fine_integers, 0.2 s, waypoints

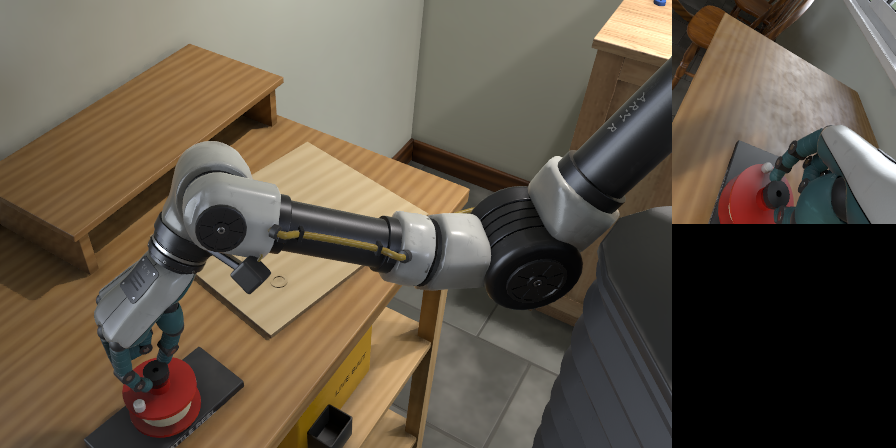R 567 -178 909, 0 0 -100, 88 48 0, 6, tips 5 32 124, 25 62 125, 7 44 70, -10 42 62, -21 41 56. Camera 433 301 1548, -9 -73 -68, -99 12 1
56653,-17800,90868,-16031,-26981,-20,650,492,3177,12447,2482,6210,12491,652,4444,6996,-1022,4190,6232,-2137,4094,5630

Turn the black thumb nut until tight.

56630,-17750,90932,-16039,-26980,-10,0,1651,3875,12251,1831,5455,12191,652,4441,6913,-1027,4183,6198,-2134,4101,5586
